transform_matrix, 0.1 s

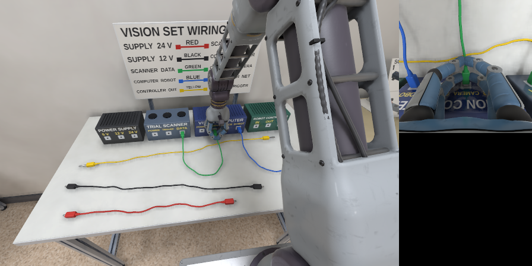R 809 42 887, -5 0 -100, 1 100 0, 0, tips 19 -6 147, 18 4 146, -18 13 146, -18 -12 146. Base. Head -7 43. Camera 291 180 1392, 73 -9 -68, -12 -99 0
matrix: -0.999 0.008 -0.052 0.809 0.008 1.000 0.001 0.042 0.052 0.000 -0.999 0.887; gripper: 0.000; thumb: 0.019 -0.006 0.147; index: 0.018 0.004 0.146; middle: -0.018 0.013 0.146; ring: -0.018 -0.012 0.146
base: 0.000 0.000 0.000
head: -0.122 0.752

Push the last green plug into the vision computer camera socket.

matrix: -0.999 0.008 -0.047 0.819 0.008 1.000 0.001 0.042 0.047 0.000 -0.999 0.887; thumb: 0.019 0.027 0.124; index: 0.018 -0.037 0.112; middle: -0.018 -0.030 0.115; ring: -0.018 0.030 0.115
head: -0.123 0.751
